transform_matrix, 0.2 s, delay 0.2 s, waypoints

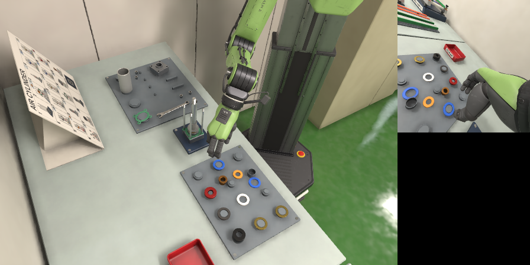R 509 -277 107, 0 0 -100, 91 -42 0, 47, tips 15 16 125, 24 78 125, 7 79 126, -10 40 66. Base. Camera 1102 -274 881, -63 -8 -77, -16 99 3
matrix: 0.418 0.908 -0.002 0.509 0.908 -0.418 0.003 -0.277 0.002 -0.003 -1.000 0.107; gripper: 0.047; thumb: 0.015 0.016 0.125; index: 0.024 0.078 0.125; middle: 0.007 0.079 0.126; ring: -0.010 0.040 0.066
base: 0.000 0.000 0.000

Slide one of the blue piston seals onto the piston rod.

matrix: 0.426 0.905 0.000 0.509 0.905 -0.426 -0.004 -0.277 -0.003 0.002 -1.000 0.047; index: 0.024 0.077 0.125; middle: 0.007 0.079 0.125; ring: -0.010 0.040 0.065
base: 0.000 0.000 0.001
